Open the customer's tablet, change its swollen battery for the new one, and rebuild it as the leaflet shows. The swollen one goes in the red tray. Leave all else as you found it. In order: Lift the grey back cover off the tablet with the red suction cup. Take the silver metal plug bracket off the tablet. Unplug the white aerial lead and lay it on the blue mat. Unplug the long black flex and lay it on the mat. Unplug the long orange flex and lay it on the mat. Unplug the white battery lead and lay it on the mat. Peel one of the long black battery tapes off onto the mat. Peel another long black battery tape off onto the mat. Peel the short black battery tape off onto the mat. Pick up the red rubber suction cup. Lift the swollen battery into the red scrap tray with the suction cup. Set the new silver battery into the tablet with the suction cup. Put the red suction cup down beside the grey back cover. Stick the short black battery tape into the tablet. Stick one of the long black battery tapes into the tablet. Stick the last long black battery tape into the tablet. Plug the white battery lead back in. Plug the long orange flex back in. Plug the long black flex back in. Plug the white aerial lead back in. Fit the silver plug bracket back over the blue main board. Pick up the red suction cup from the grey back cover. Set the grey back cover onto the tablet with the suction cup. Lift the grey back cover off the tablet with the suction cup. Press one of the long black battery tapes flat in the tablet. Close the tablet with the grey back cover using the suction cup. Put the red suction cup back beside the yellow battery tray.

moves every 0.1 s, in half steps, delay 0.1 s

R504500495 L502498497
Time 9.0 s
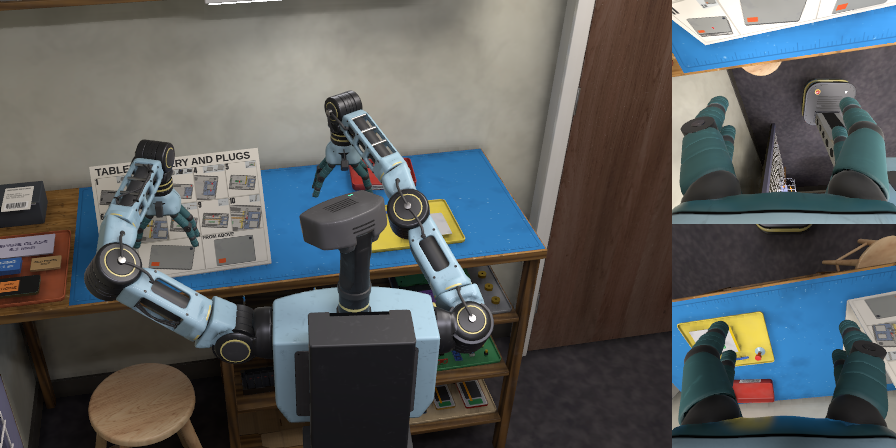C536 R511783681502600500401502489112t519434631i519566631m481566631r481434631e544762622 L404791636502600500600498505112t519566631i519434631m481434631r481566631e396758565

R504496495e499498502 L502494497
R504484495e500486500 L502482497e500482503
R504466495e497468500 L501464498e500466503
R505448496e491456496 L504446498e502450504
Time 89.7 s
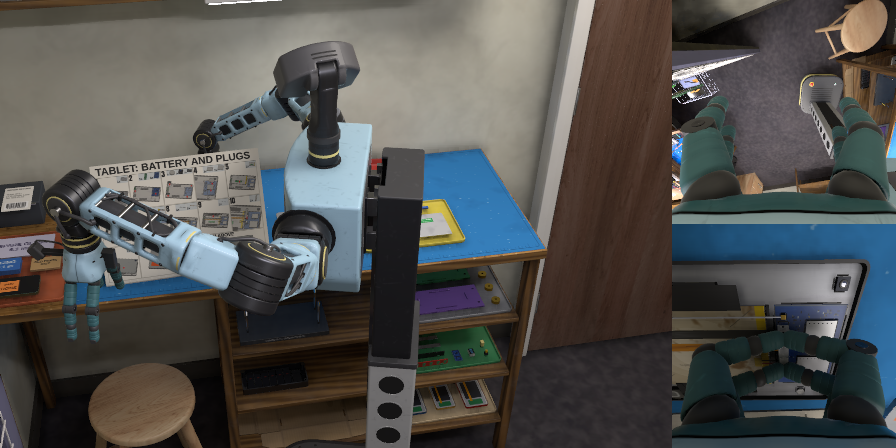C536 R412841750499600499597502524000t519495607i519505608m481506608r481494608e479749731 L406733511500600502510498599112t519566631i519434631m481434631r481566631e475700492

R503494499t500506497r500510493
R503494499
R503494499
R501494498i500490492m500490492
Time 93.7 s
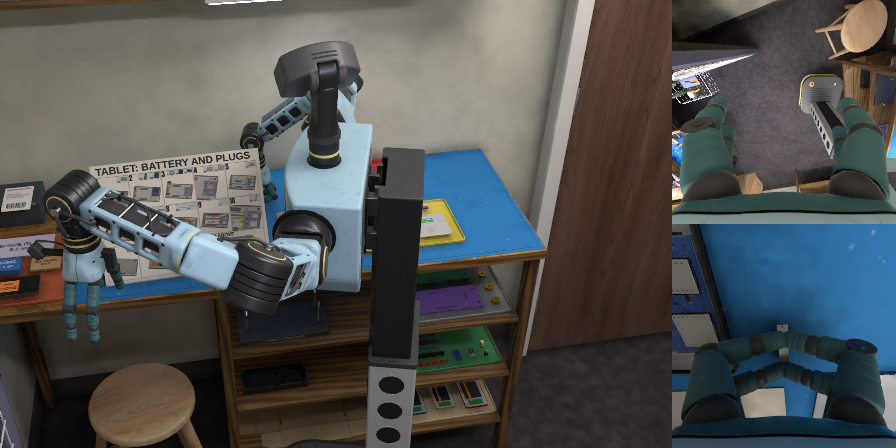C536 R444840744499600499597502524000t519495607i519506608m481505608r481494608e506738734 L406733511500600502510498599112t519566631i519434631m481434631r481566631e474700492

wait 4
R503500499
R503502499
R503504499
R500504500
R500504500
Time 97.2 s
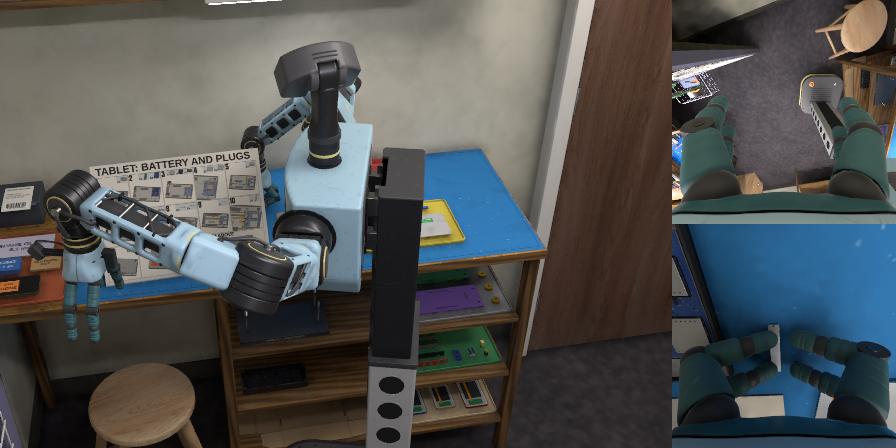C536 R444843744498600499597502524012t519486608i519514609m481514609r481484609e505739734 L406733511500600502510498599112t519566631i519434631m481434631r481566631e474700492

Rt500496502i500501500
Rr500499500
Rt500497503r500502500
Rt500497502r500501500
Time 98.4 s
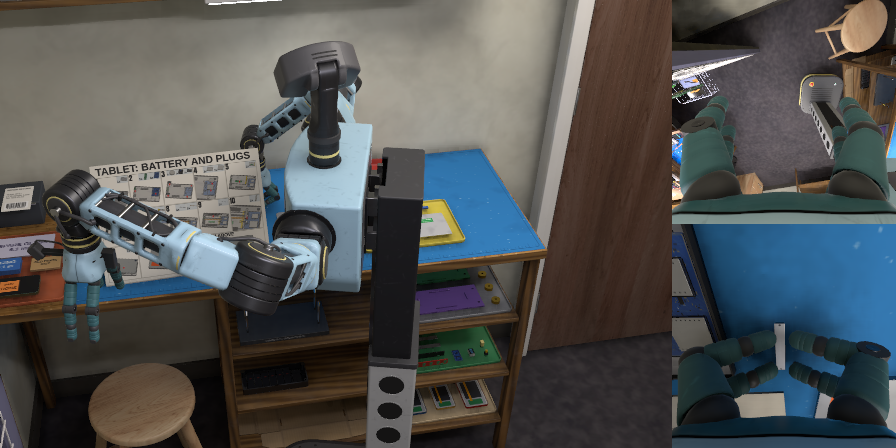C536 R444841744498600499597502524013t519485609i519514608m481514609r481485609e506738734 L406733511500600502510498599112t519566631i519434631m481434631r481566631e474700492

hold
hold
hold
R490492502500508500500t500505500i500495500m500495500r500505500
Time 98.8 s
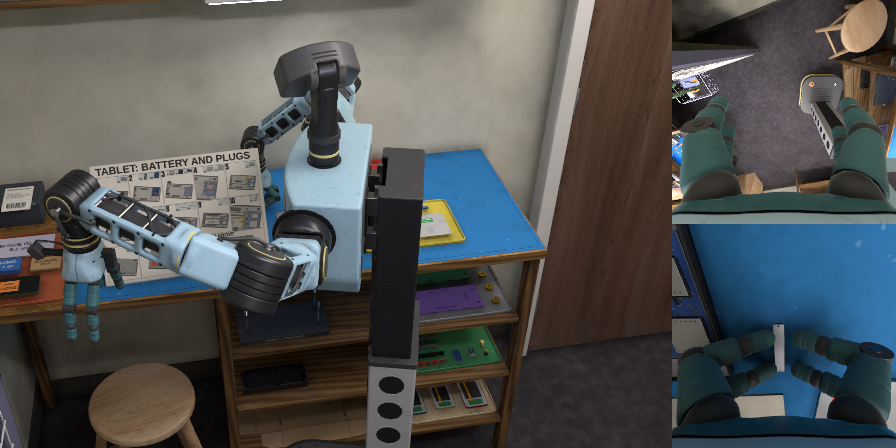C536 R444843744499600499597502524014t519485609i519515609m481515609r481485609e505739734 L406733511500600502510498599112t519566631i519434631m481434631r481566631e474700492

R481486505500518500500
R470478509500528500500t500505500i500495500m500495500r500505500
R466474510500536500500t500505500i500495500m500495500r500505500
R460472512500540500500t500505500i500495500m500495500r500505500
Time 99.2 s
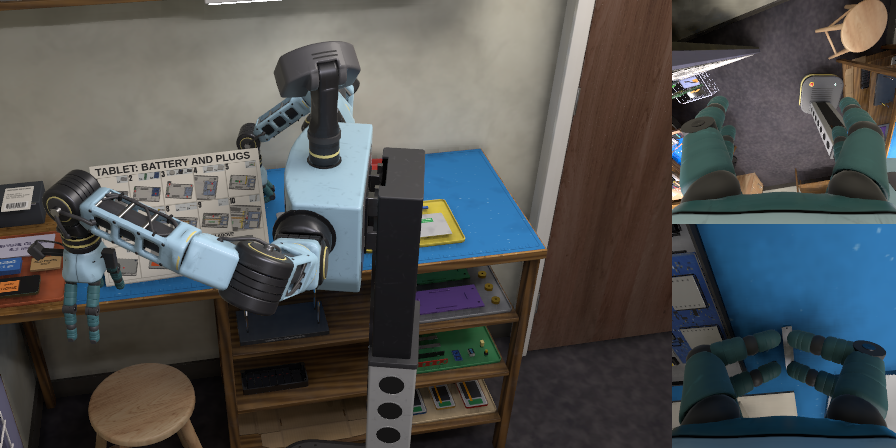C536 R440840746499600499599501511002t519491609i519510609m481509609r481490609e503739735 L406733511500600502510498599112t519566631i519434631m481434631r481566631e474700492

R459472511500542500500t500505500i500495500m500495500r500505500
R458472513500542500500t500502498i500498498m500497498r500503498
R458470513502542501500t500507494i500490492m500490492r500511492
R457470515502542501500t500512489i500482483m500482483r500518483
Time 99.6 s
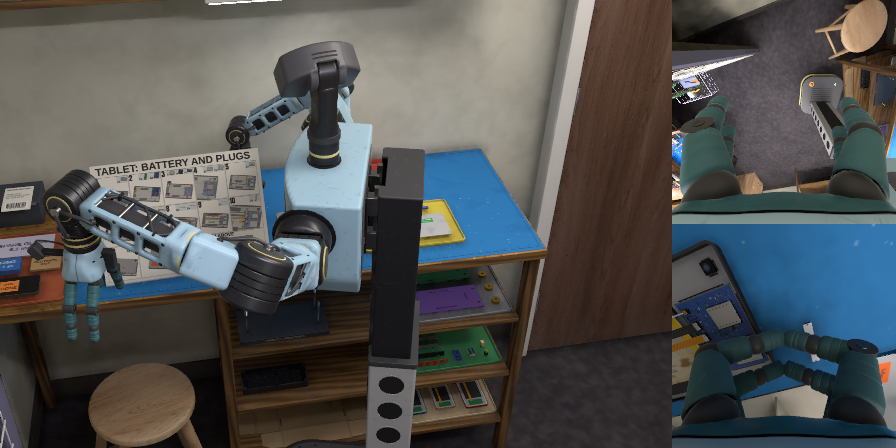C536 R432835749499600500599501484000t519495608i519506608m481505608r481495609e500740735 L406733511500600502510498599112t519566631i519434631m481434631r481566631e474700492

R456470512502542501500t500515486i500479478m500479477r500521477
R455474514500542500500
R454476511500542500500m500480478
R454482511500542500500
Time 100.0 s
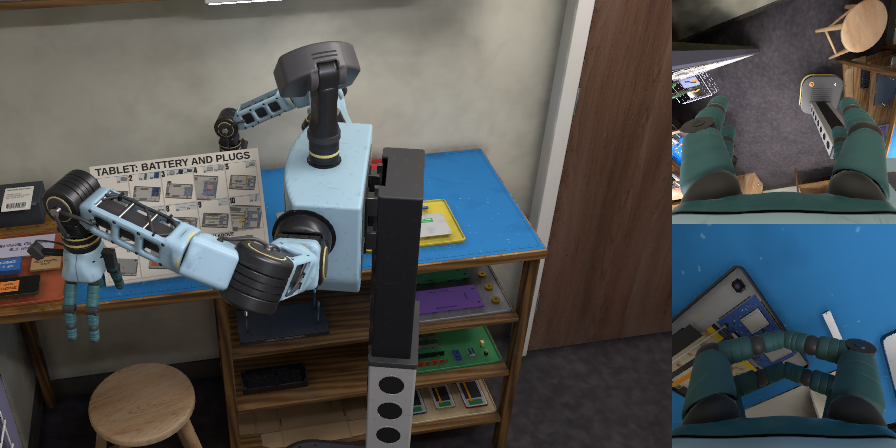C536 R426831752499600500593501463000t519496608i519505607m481504608r481495608e495742734 L406733511500600502510498599112t519566631i519434631m481434631r481566631e474700492

R450488510502542501500
R449496509502542501500
R447500508502542501500
R447502508500542500500
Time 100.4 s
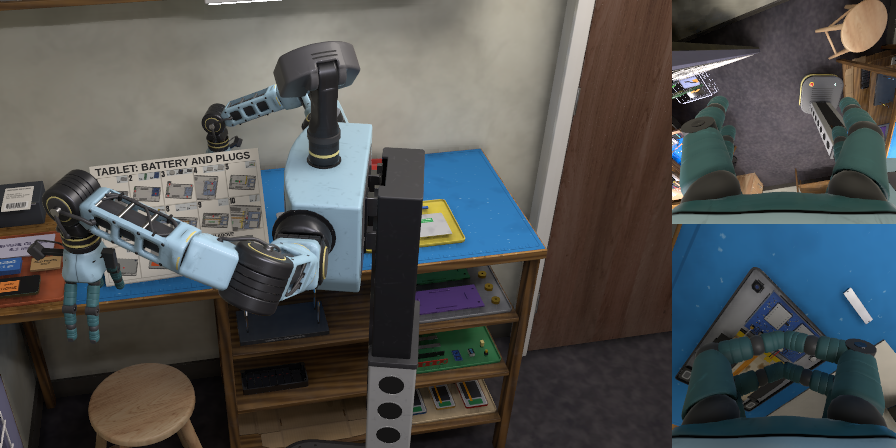C536 R417830755499600501580501440000t519496608i519505607m481504608r481495608e487744733 L406733511500600502510498599112t519566631i519434631m481434631r481566631e474700492

R447502508500542500500
R447504508502542501500
R447504508502542501500
R446504506502544501500
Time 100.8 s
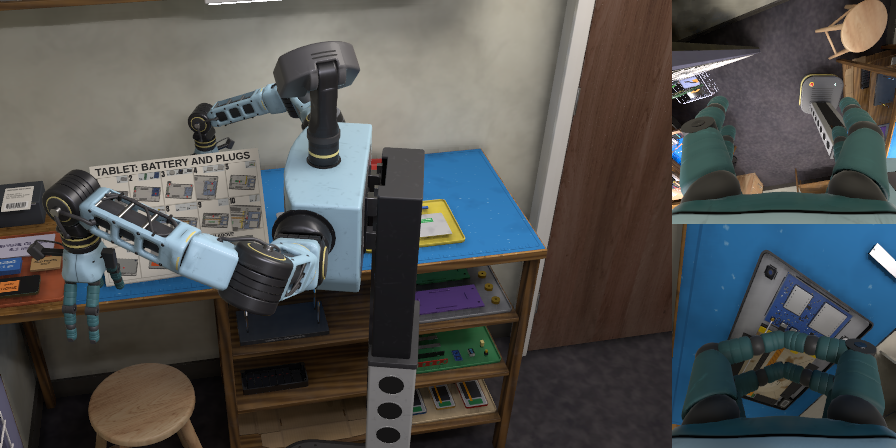C536 R408831757499600501563501422000t519496608i519505607m481504608r481495608e478748731 L406733511500600502510498599112t519566631i519434631m481434631r481566631e475700492

R448502506502542501500
R448504506502542501500
R448506506501542503500
R450510505501540503500
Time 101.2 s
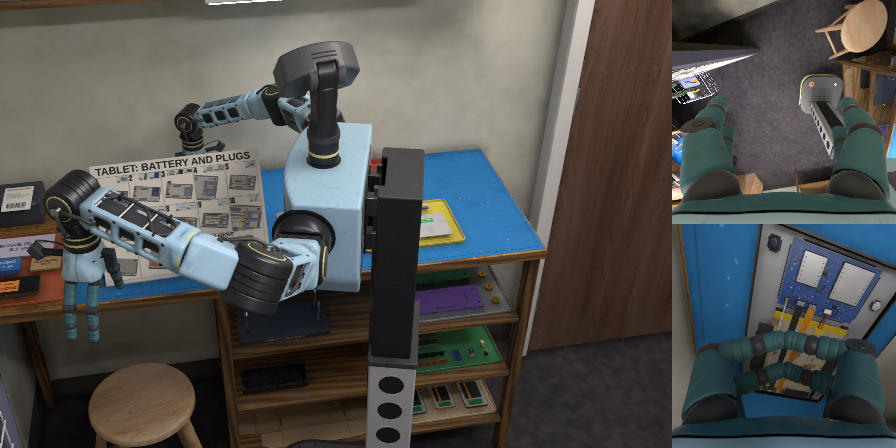C536 R401832758500600501545501411000t519496608i519505607m481504608r481495608e467751725 L406733511500600502510498599112t519566631i519434631m481434631r481566631e475700492

R454514502502538501500
R461518499502532501500
R467520495502524501500
R480514496502516501500
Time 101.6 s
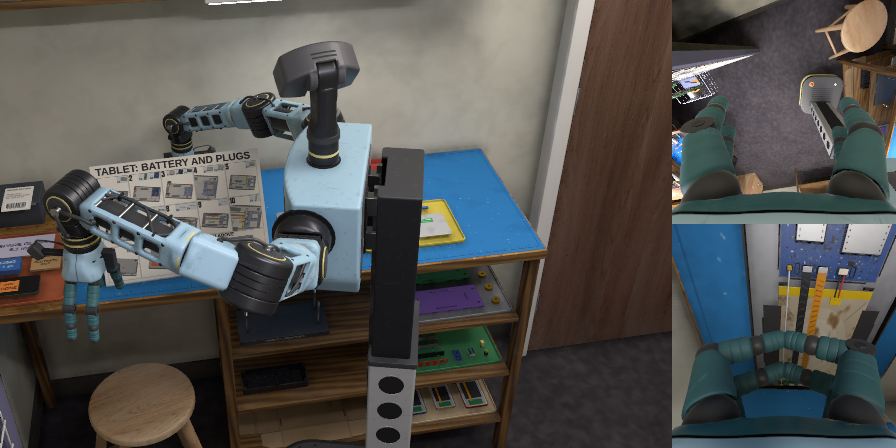C536 R394835759499600501525501403000t519496608i519505607m481504608r481495608e456756716 L406733511500600502510498599112t519566631i519434631m481434631r481566631e475700492

hold
hold
hold
hold
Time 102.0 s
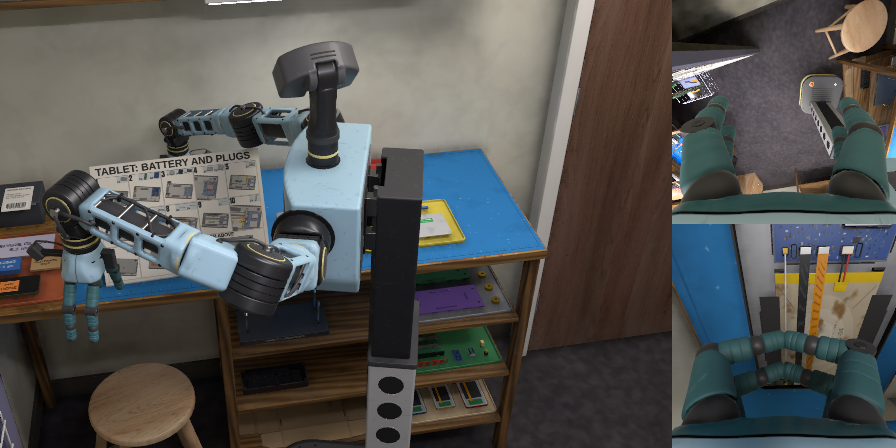C536 R393836759499600501523501403000t519496608i519505607m481504608r481495608e451757711 L406733511500600502510498599112t519566631i519434631m481434631r481566631e475700492

hold
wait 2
R503498497
R507494499t500512488i500482481m500482481r500519480
R514488502t500506495i500490491m500490491r500511490
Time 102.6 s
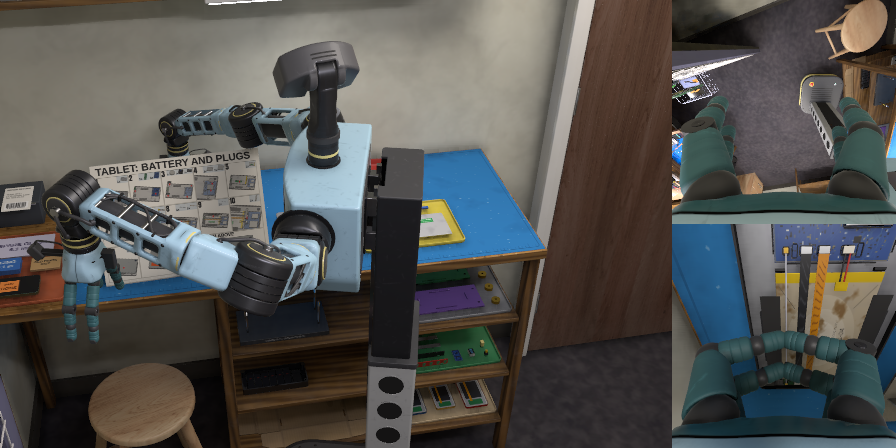C536 R393836759499600501523501403000t519496608i519505607m481504608r481495608e451757711 L406733511500600502510498599112t519566631i519434631m481434631r481566631e475700492

R523482503t500497500i500501499m500501499r500500498
R529480503t500494502i500505502m500506502r500495501
R531478504m500505501
R529478503
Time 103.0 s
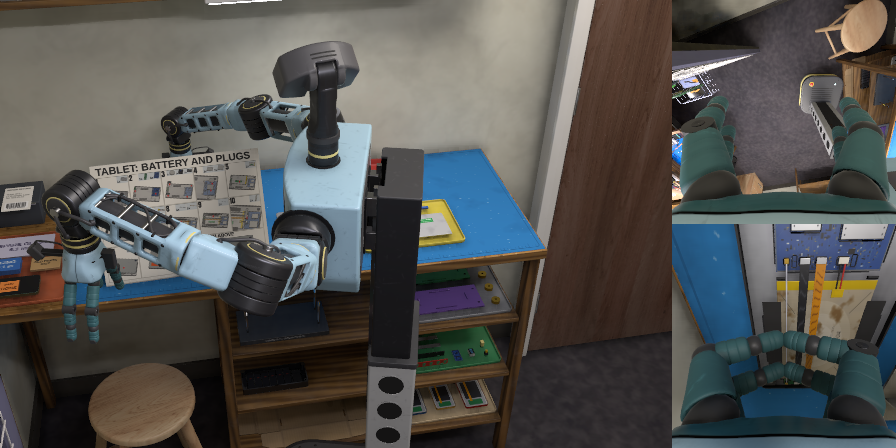C536 R396834759499600502523502403000t519491609i519508608m481508609r481492609e460754720 L406733511500600502510498599112t519566631i519434631m481434631r481566631e475700492

R523480501t500499500
R515488500i500501500
hold
hold
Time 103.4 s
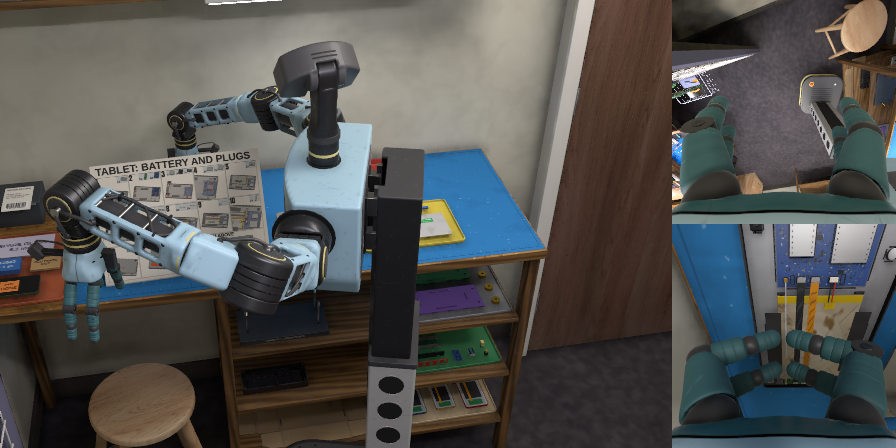C536 R399831760499600502523502403004t519490609i519510609m481510609r481490609e464752723 L406733511500600502510498599112t519566631i519434631m481434631r481566631e475700492

hold
Re494492498
hold
Re486478496
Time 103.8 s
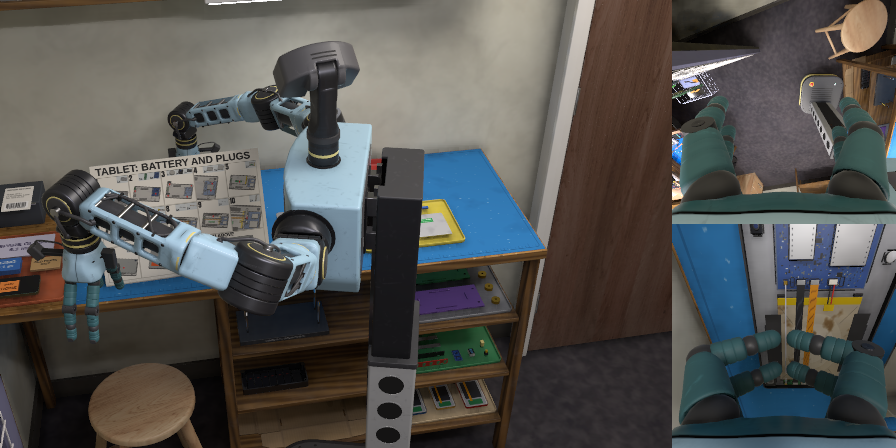C536 R399831760499600501523502403004t519490609i519510609m481510609r481490609e464751723 L406733511500600502510498599112t519566631i519434631m481434631r481566631e475700492

Re484474496
Re481470494
Re482474492
Re480474492
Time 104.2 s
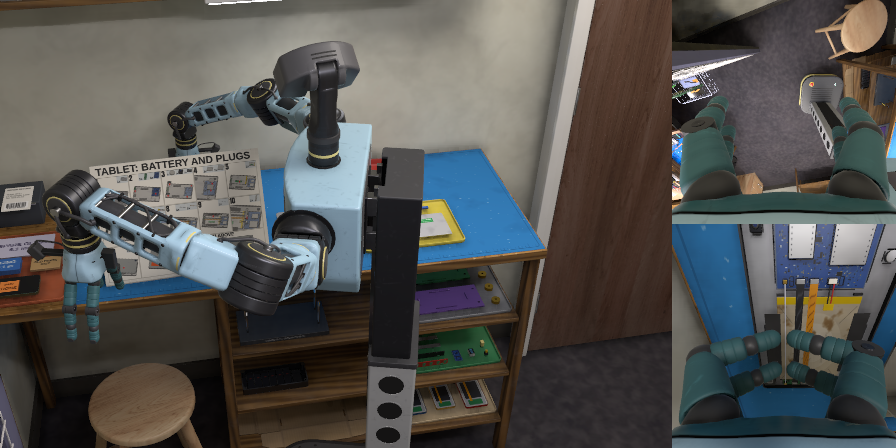C536 R399831760499600501523501403004t519490609i519510609m481510609r481490609e462747723 L406733511500600502510498599112t519566631i519434631m481434631r481566631e475700492

Re479476489
Re479476487
hold
hold
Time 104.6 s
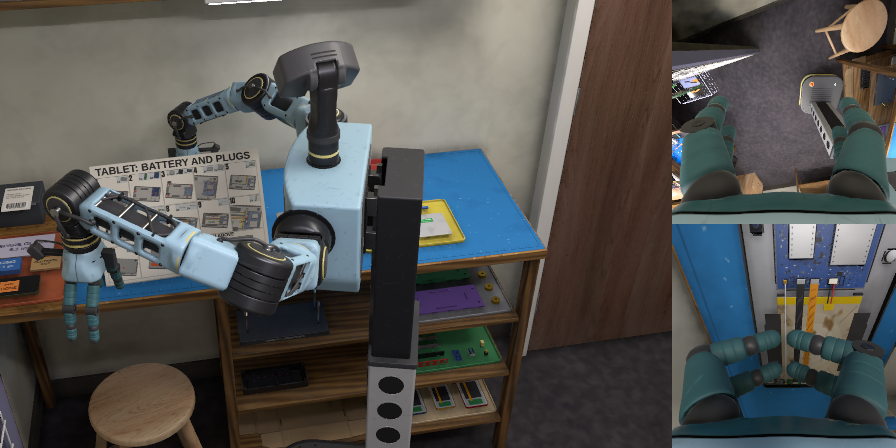C536 R399831760499600501523502403004t519490609i519510609m481510609r481490609e459743722 L406733511500600502510498599112t519566631i519434631m481434631r481566631e475700492

hold
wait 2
R504498500
R514498504 B501500503
R525498508500502500500 B503499507
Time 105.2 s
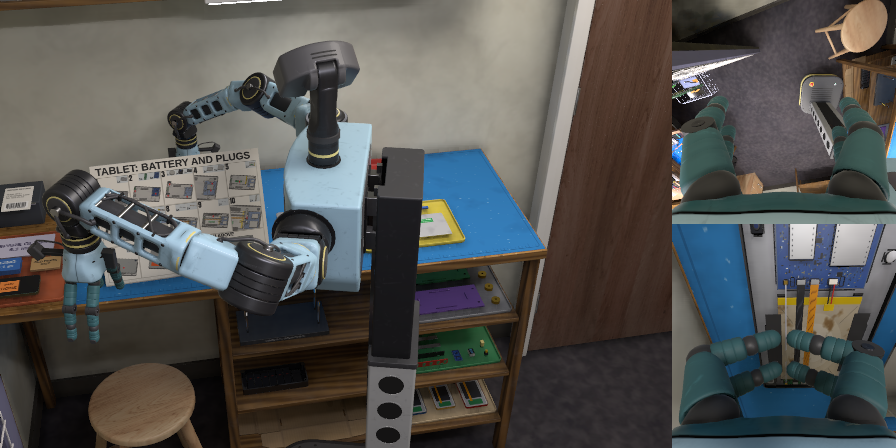C536 R399831760499600501524502403004t519490609i519510609m481510609r481490609e459742722 L406733511500600502510498599112t519566631i519434631m481434631r481566631e475700492

R538498514500504500500 B505498511
R549498517500506500500e533478525 B506498514
R557500520500508500500 B507498515
R561498521500508500500 B507498515
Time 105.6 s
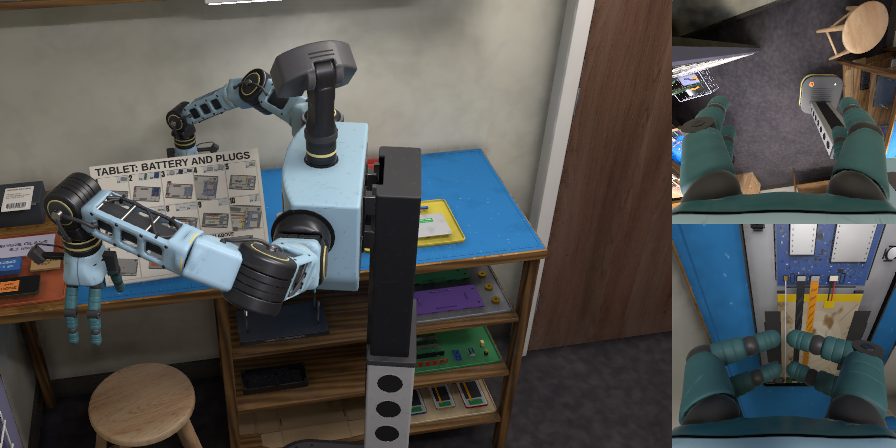C536 R398831759499600502525502403004t519490609i519510609m481510609r481490609e457739725 L407733509500600502507498600112t519566631i519434631m481434631r481566631e477699491

R559498521500508500500 B507498515
R551498518500506500500 B506498513
R542498514500506500500 B504499510
R528498507 B502499505
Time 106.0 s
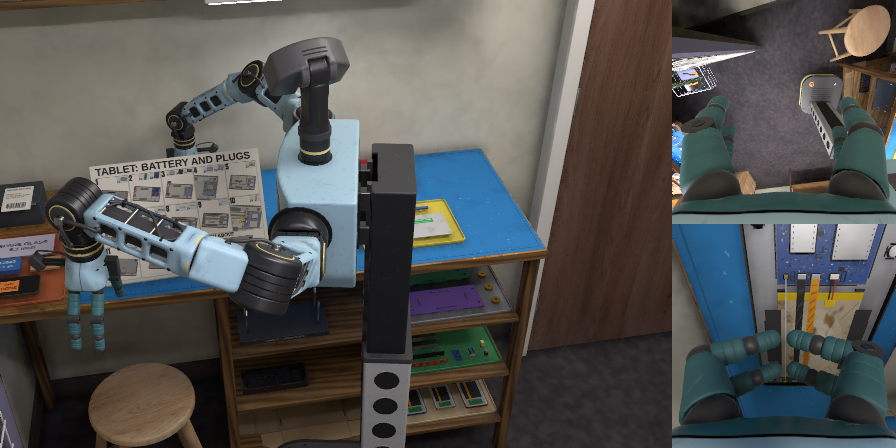C536 R398831760499600502524502403004t519490609i519510609m481510609r481490609e458736728 L409733505500600502503498600112t519566631i519434631m481434631r481566631e479699491

hold
hold
hold
hold
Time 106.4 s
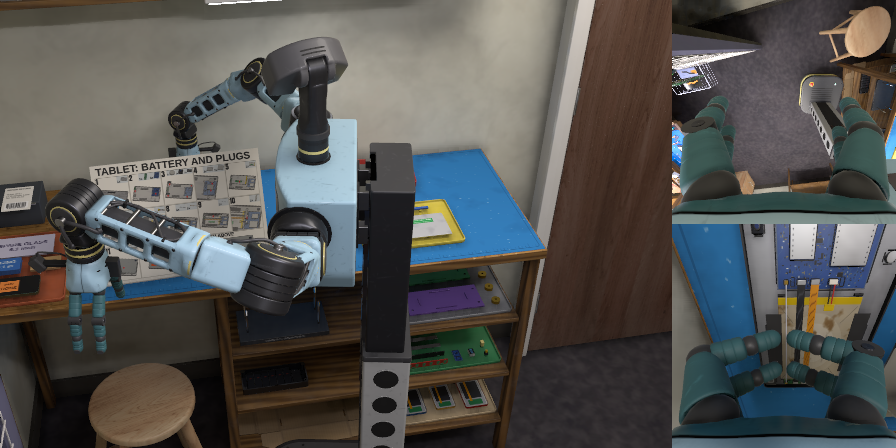C536 R399831760499600502523502403004t519490609i519510609m481510609r481490609e459736729 L409733505500600502502498600112t519566631i519434631m481434631r481566631e479699491

hold
hold
hold
hold
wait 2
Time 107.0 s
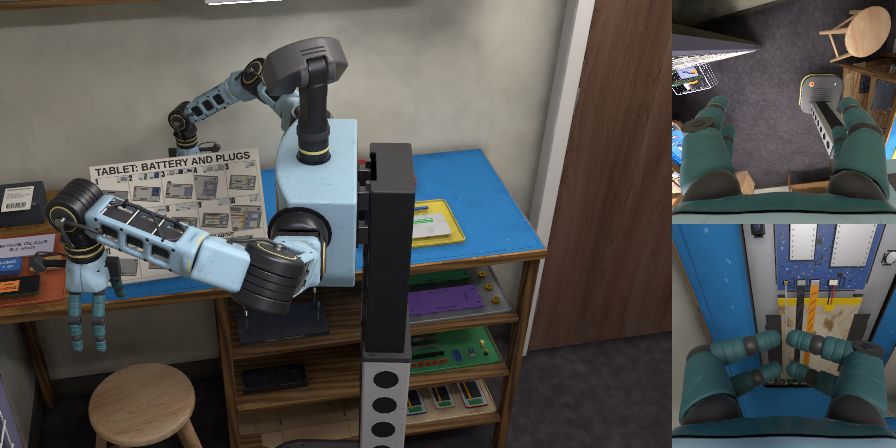C536 R399831760499600502523502403004t519490609i519510609m481510609r481490609e459736729 L409733505500600502502498600112t519566631i519434631m481434631r481566631e479699491

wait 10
R506498501 B500500501
R513498505500502500500 B501500503
R525498513500504500500 B502500507
R537498519500506500500 B504501512
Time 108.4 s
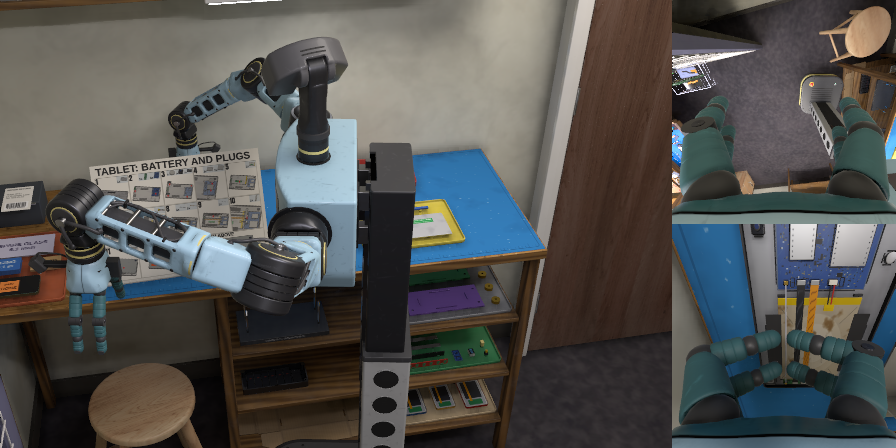C536 R399831760499600502524502403004t519490609i519510609m481510609r481490609e459736729 L410733504500600502501498600112t519566631i519434631m481434631r481566631e480699491

R550498526500508500500 B505501515
R560498532500508500500 B506501518
R569498536500510500500 B506501520
R574498540500510500500 B507501522
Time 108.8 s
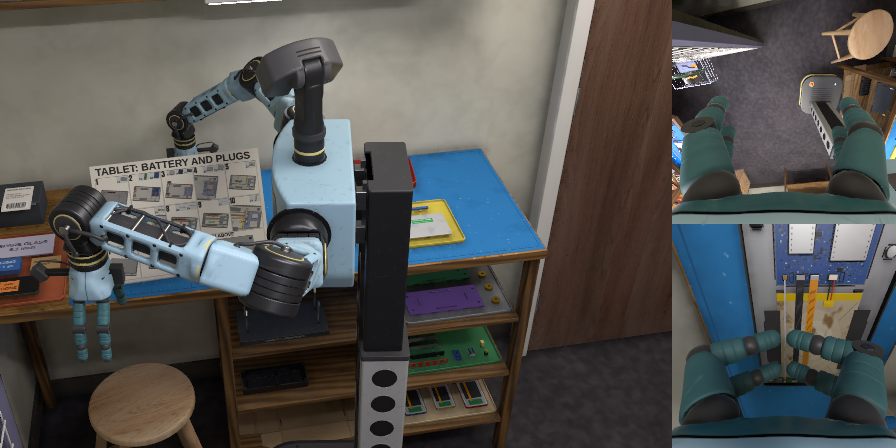C536 R398831759499600502524502403004t519490609i519510609m481510609r481490609e458736729 L412733499500600502496498600112t519566631i519434631m481434631r481566631e483699489

R578498541500510500500 B507501522
R576500540500510500500 B507501521
R572500536500510500500 B506502520
R565500533500510500500 B505501518
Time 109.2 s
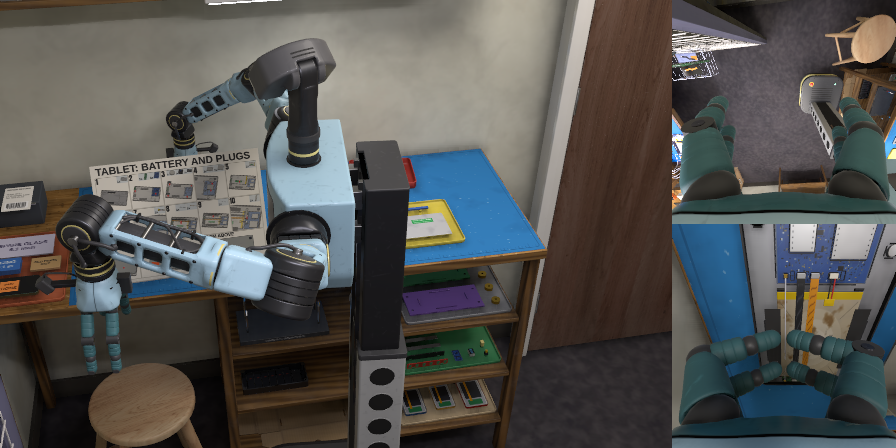C536 R398831759499600502524502403004t519490609i519510609m481510609r481490609e460738730 L417733492500600502489498599112t519566631i519434631m481434631r481566631e488699487

R556498528500508500500 B504501515
R544498524500506500500 B504501511
R533500516 B503501507
R517500507
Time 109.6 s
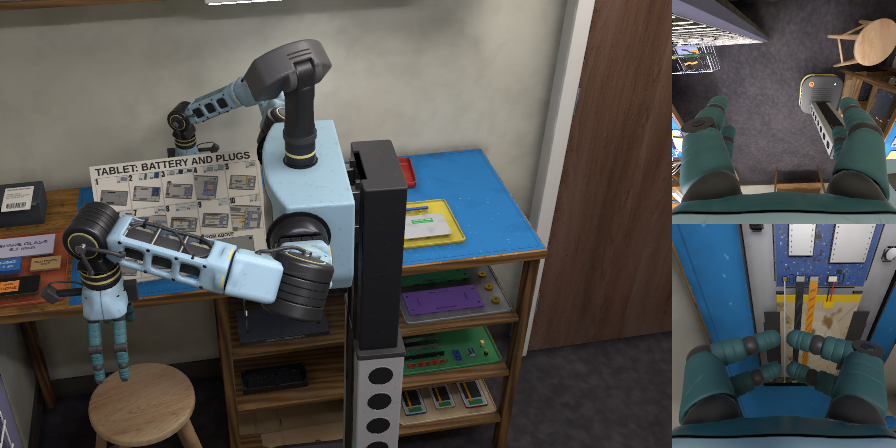C536 R399831759499600501524502403004t519490609i519510609m481510609r481490609e462740730 L419733490500600502487498599112t519566631i519434631m481434631r481566631e490699487

R508500503501502498500
hold
hold
hold
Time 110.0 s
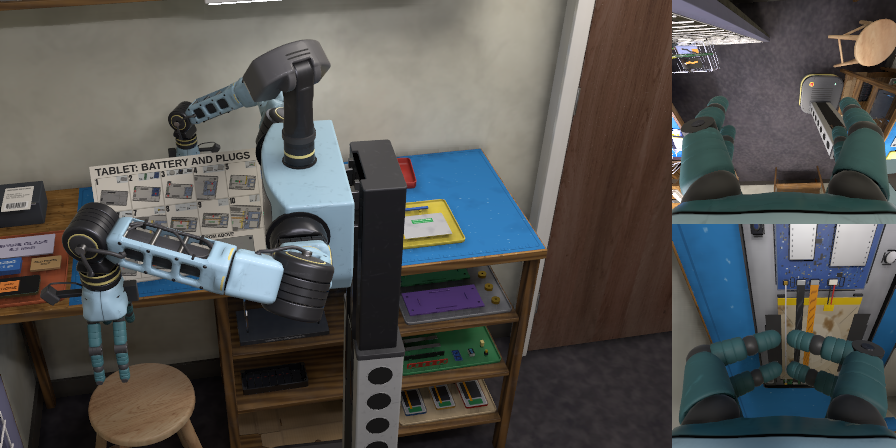C536 R399831760499600502523502403004t519490609i519510609m481510609r481490609e462741730 L419733490500600502487498599112t519566631i519434631m481434631r481566631e490699487

hold
R497504498t500505500i500495500m500495500r500505500e498510499
R495512496
R491518496t500505500i500495500m500495500r500505500
R488520496t500501499i500498499m500498499r500502499
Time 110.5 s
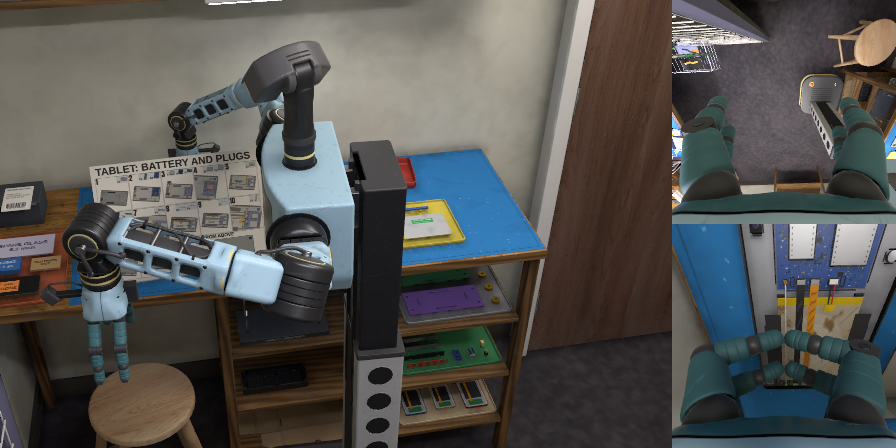C536 R398833760500600502523502403000t519494610i519507610m481507610r481493610e460741729 L419733490499600502487498599112t519566631i519434631m481434631r481566631e490700487

R486524495t500503498i500496497m500496497r500504497
R486524495
R490524497r500504497e465500490
R492524497e470506490
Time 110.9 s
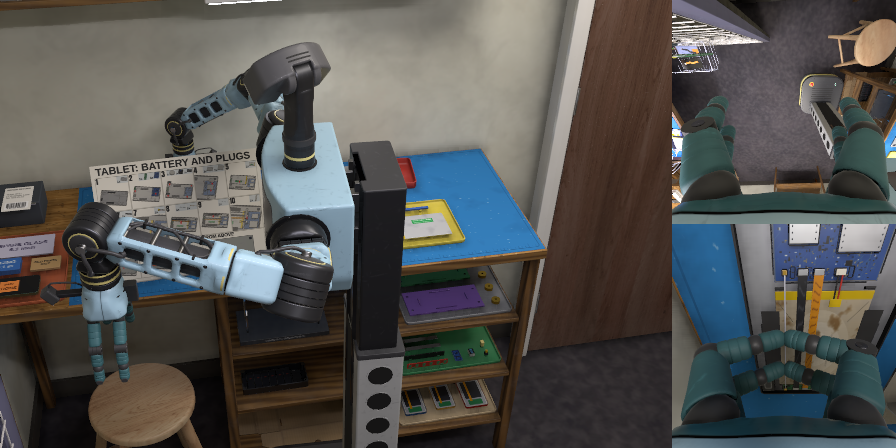C536 R396836759500600502523502403000t519494609i519506609m481506609r481494609e454740728 L419733490500600502487498599112t519566631i519434631m481434631r481566631e490700487

R497522498e479508492
R500518497e482506494
R501512498e488504496
hold
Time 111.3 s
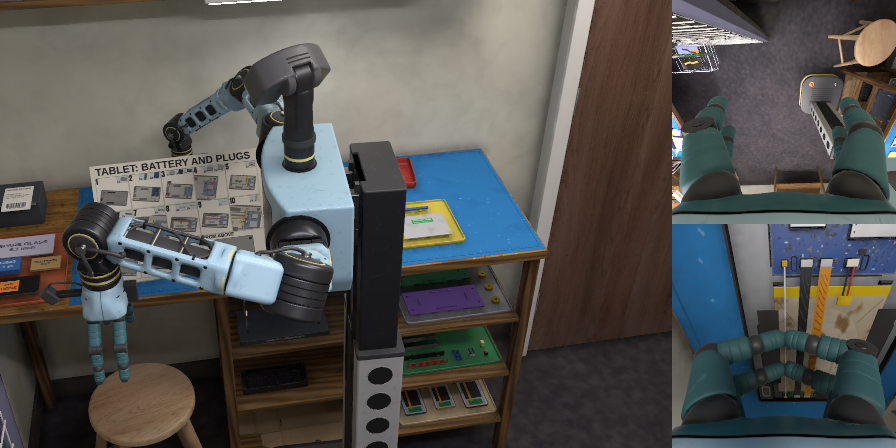C536 R395840759500600502523502403000t519494609i519506609m481506609r481494609e451741727 L419733490499600502487498599112t519566631i519434631m481434631r481566631e490700487

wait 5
R501498498
hold
hold
R502500497
R502502497
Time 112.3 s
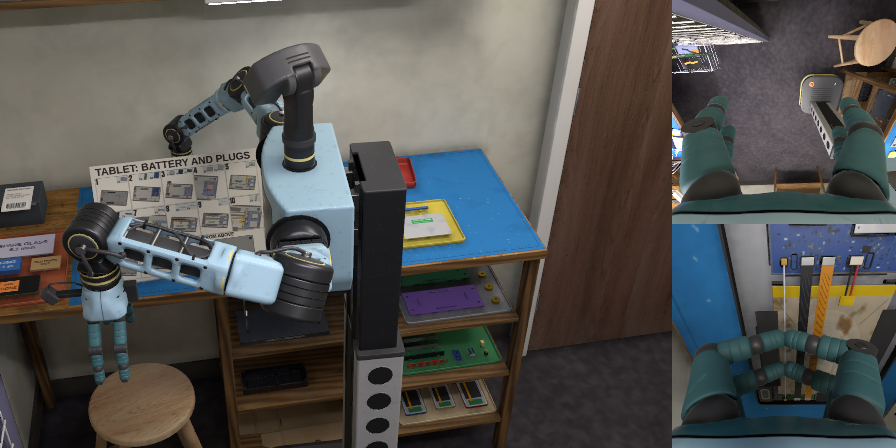C536 R395841759499600502523502403000t519494609i519506609m481506609r481494609e451741727 L419733490500600502487498599112t519566631i519434631m481434631r481566631e490700487

R502502497
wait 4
R503500500
hold
R503502500
